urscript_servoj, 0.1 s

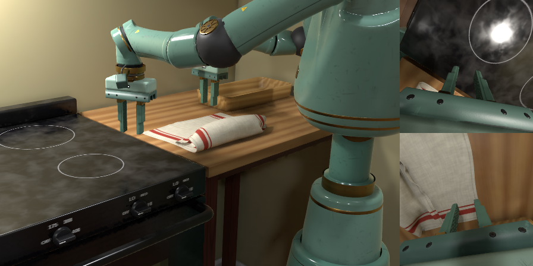R joints 19 31 -23 97 79 -126 14, 405 -292 62, 0 0 -100, 81 -59 0, 33. L joints 55 9 -60 58 82 -107 -24, 521 100 85, 0 0 -100, 99 -14 0, 33. Torso joints 534. Base. Camera 135 1246 472, 18 -93 -31, -98 -20 2
servoj([0.3244, 0.5332, -0.3994, 1.6854, 1.3816, -2.1904, 0.2401]) # right
rq_move(179) # right
servoj([0.9569, 0.1626, -1.0457, 1.0169, 1.4366, -1.8663, -0.4203]) # left
rq_move(179) # left
set_torso([0.534])
set_base([0.000, 0.000, 0.0000])

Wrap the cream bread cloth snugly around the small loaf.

servoj([0.3682, 0.4916, -0.4356, 1.6477, 1.3558, -2.1863, 0.2135]) # right
set_base([0.000, 0.000, -0.0360])
